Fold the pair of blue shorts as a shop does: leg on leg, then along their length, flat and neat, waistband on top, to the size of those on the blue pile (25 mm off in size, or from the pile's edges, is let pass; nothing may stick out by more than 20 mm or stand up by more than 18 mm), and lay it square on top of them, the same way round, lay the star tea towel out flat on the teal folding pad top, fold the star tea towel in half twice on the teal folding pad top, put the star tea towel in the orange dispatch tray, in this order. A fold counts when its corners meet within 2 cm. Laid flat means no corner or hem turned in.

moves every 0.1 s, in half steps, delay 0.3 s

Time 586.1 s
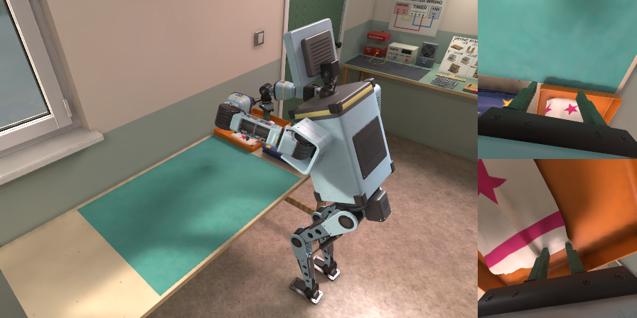C535 R541768735503600495454506588035e601700694 L499738640490599509428486568077e484666563

hold
hold
hold
hold
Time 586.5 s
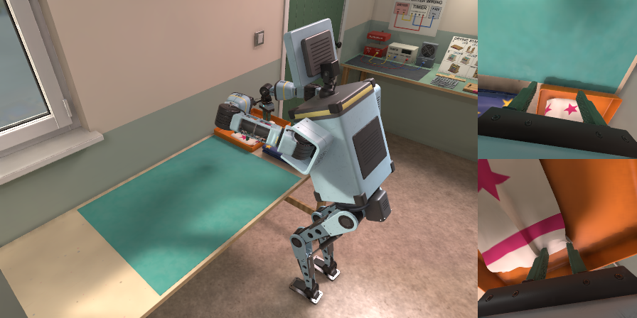C535 R541768735503600496450505586035e603700695 L499738640490599509428486568077e484666563

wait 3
R503508500
R501508501
R501508504499502499500
R500508506
R497508506500500500500
R496508504
R497508506
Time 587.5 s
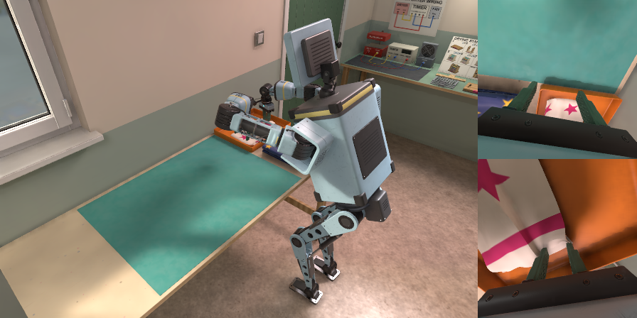C535 R541768735503600495450506587035e602700694 L499738640490599509428486568077e484666562

R497508506
R496508504
hold
hold
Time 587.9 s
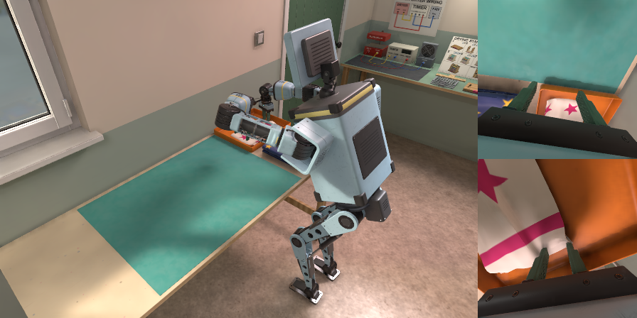C535 R541768736503600495450506587035e599700693 L499738640490599509428486568077e484666563

hold
hold
R496506501
R494506503
R494506503503500500500
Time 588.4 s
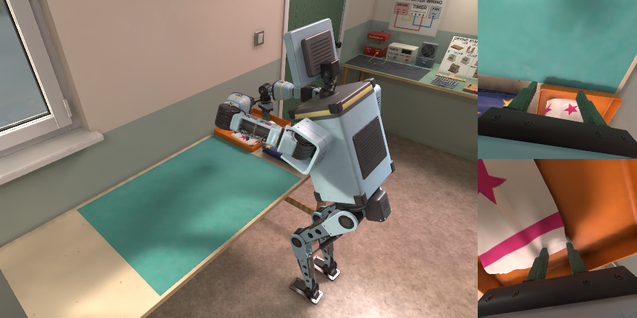C535 R540768737503600495450506587035e597700691 L499738640490599509428486568077e484666563

R496506504
R496506507503500503500
R494506506503500503500
R497506506504500501500
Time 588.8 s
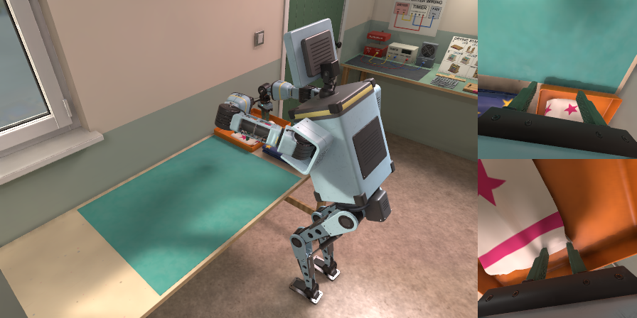C535 R539768737503600496450505587035e594699689 L499738640490599509428486568077e484666563

R496506504504500501500
R497506506504500501500
R496506504504500501500
R496506504504500501500
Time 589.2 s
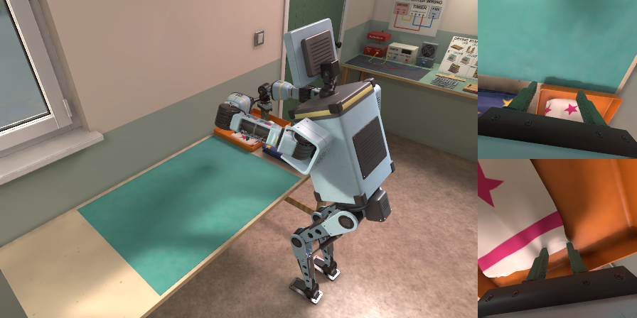C535 R538768738501600498450503587036e594699689 L499738640490599509428486568077e484666562

hold
hold
R499502501500500500500
hold
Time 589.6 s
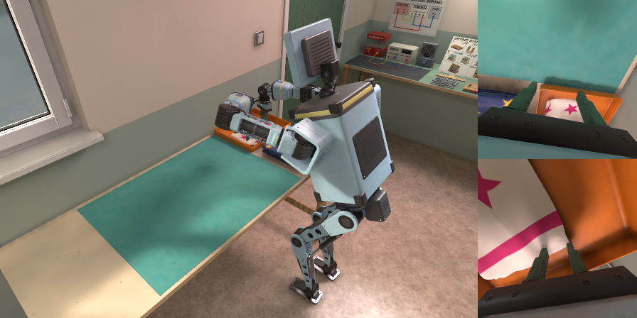C535 R537768739500600500450500587036e596700690 L499738640490599509428486568077e484666563

R500502503
R501498501
R504492501
R506484503
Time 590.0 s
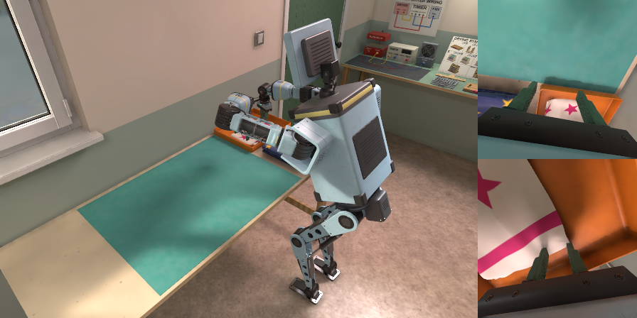C535 R537768739500600500450500587036e595699690 L499738640490599509428486568077e484666563

R506478503501502501510
R506474500503506503500
R510472496503512503512
R510476496503512503500
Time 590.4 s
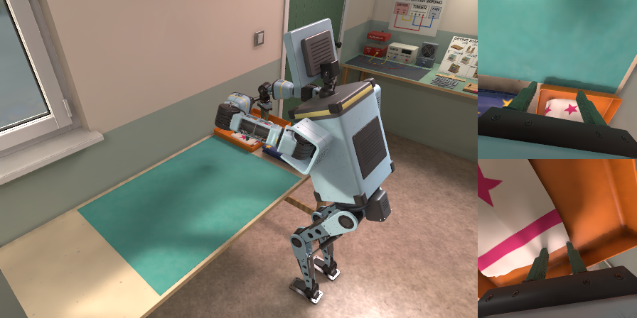C535 R538766739500600500450500587035e598699692 L499738640490599509428486568077e484666563

R508482497503508503500
R504492499500504503500
hold
hold
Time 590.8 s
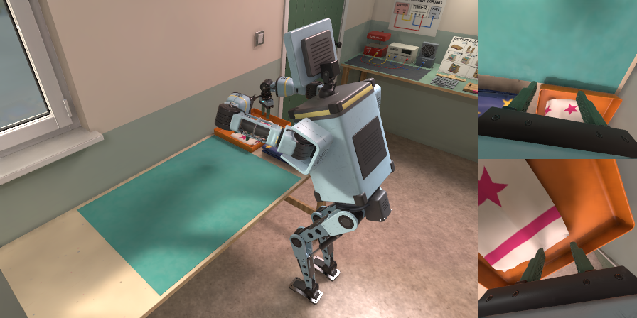C535 R540760739498600503456497590049e606697698 L499738640490599509428486568077e484666562

hold
hold
hold
hold
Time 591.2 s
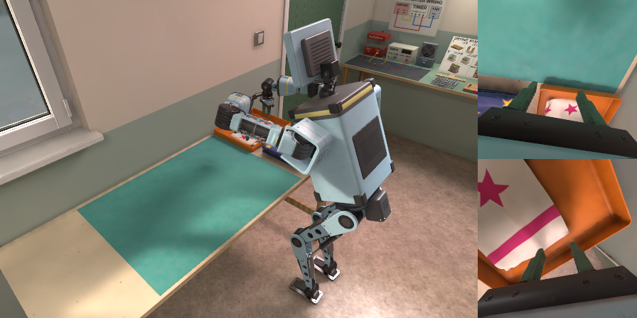C535 R540759738497600503458496591049e608696699 L499738640490599509428486568077e484666562

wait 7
R499498499500506500505
R499498499497512500500
R500496497494520500500
R501496499493528501504
R500494497493532504500
R501496496492534503504
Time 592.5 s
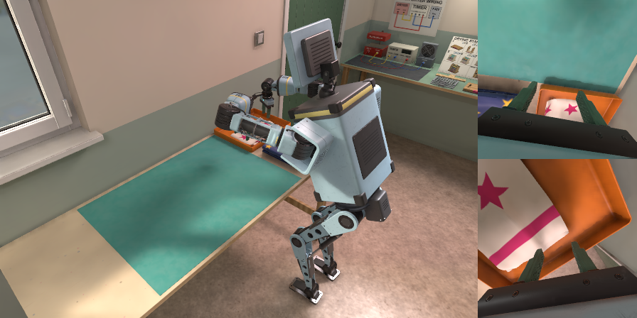C535 R540759738497600502462497592054e608696699 L499738640490599509428486568077e484666563

R501494496492532503500
R501494496493532501503
R503494497493532501500
R501494499492532503504
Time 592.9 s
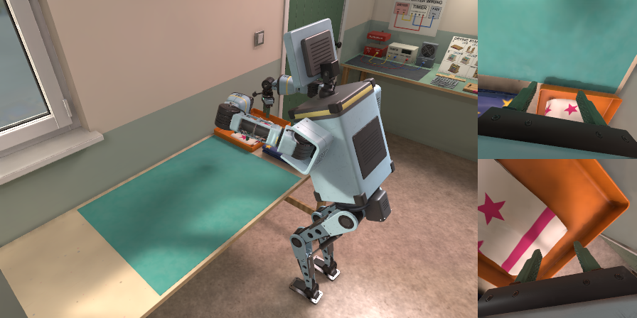C535 R540758738495600497484502599062e608696699 L499738640490599509428486568077e484666563

R501494499492532503500
R500494497493532501503
R500494497493532501500
R499492496493532504504
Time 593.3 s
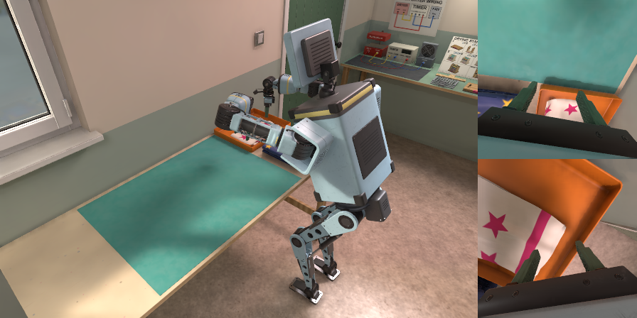C535 R540757737493599493507508599069e609696699 L499738640490599509428486568077e484666563

R499492496493532504500
R499494499492532503504
R499494499492532503500
R500494497492532500503
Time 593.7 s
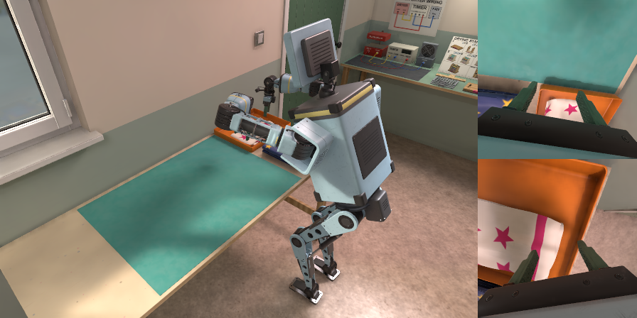C535 R540755736489599490531513594076e612696700 L499738640490599509428486568077e484666562

R500496497489532500500
R500498500487530499504
R501498501486528497500
R500496500483528497503
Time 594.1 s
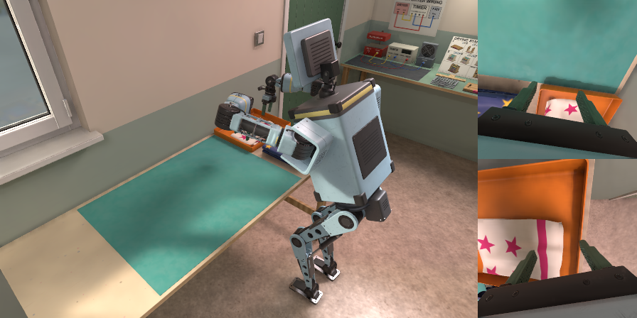C535 R540754736484598487552519583083e614696701 L499738640490599509428486568077e484666563

R500498500484530499500
R501498499486530497504
R503498500486530497500
R500498500484530499503
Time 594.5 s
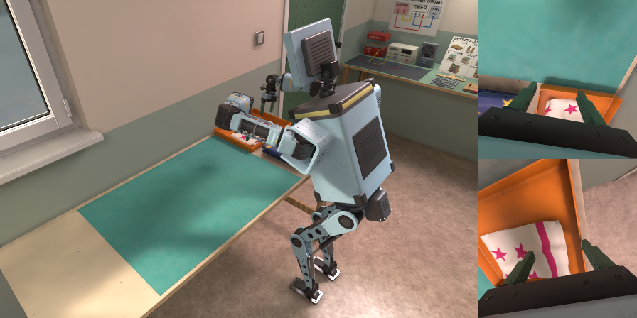C535 R540753736482596480569527567090e612696700 L499738640490599509428486568077e484666563

R499498499484530499500
R499498499483528497504
R499498499483528497500
R499496499486530497504
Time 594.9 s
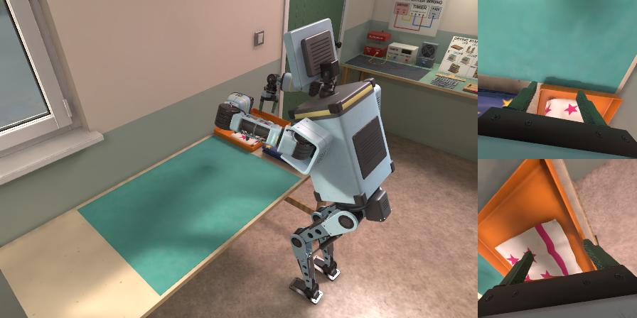C535 R540753736478594474583532546097e611697700 L499738640490599509428486568077e484666563

R501496499486530497500
R500496500484528499503
R500496500484528499500
R499496499486528497500
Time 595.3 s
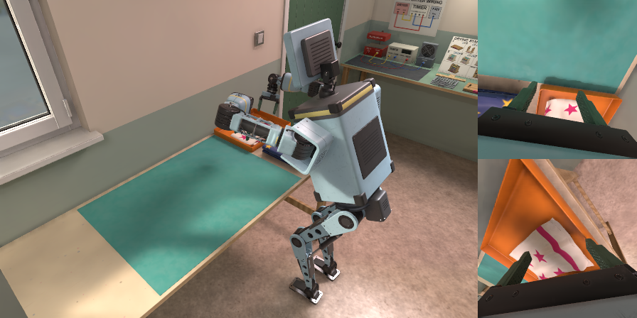C535 R540752735474591468591534523105e610697700 L499738640490599509428486568077e484666562

R500496500489522497500
R500498500493514499500
R500500500497508500500
hold
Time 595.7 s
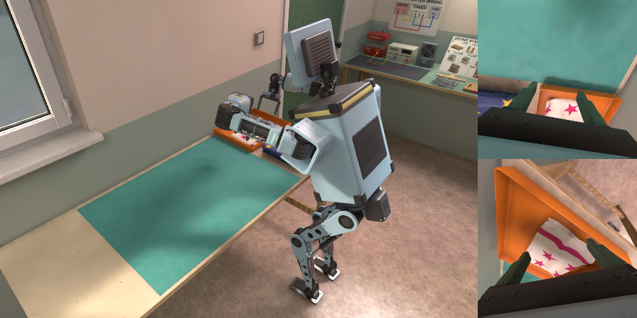C535 R540751735468588464594534499108e612698700 L499738640490599509428486568077e484666563

hold
hold
R506494497503496500500 L501498496500500500505
R517486491507492499500 L501494490500500500508
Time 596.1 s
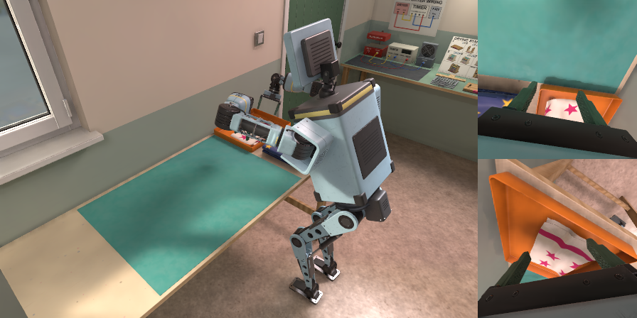C535 R540751735466587464594533491108e613698701 L499738640490599509428486568077e484666563

R534476486513486498500 L501486482
R545466480517482497500 L501482473500500500506
R551462477518480496500 L501480470
R551462477518480496500 L501480470500500500506
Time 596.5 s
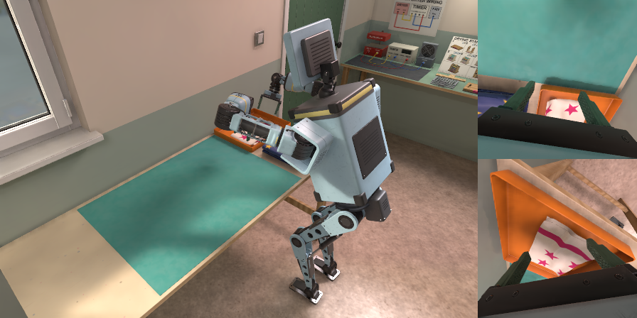C535 R542750735467588465594533495108e617698702 L499738639490599509428486568085e484665562

R551462480518480498500 L501478470
R551462480518480498500 L503478472500500500505
R551462480520480497500 L503478472
R549464478518480496500 L501480470500498500506
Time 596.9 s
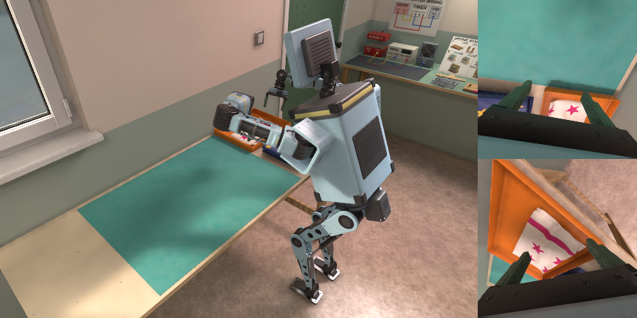C535 R552742730474593474595530512108e633696707 L499734633490599509428486568097e482663556

R548462477518480496500 L501478470
R544462478517480497500 L500478472500500500503
R535470484514484497500 L501484479
R523482488508490497500 L503492486
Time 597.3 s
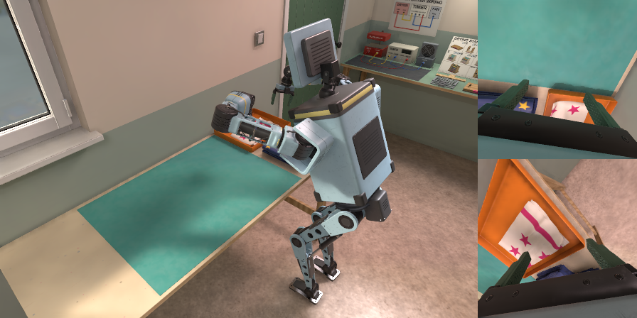C535 R563734726478596484592525530108e646692708 L500729627489599510428486568108e481661549

R511492494504494499500 L501496493
L499498499e501492496
hold
hold
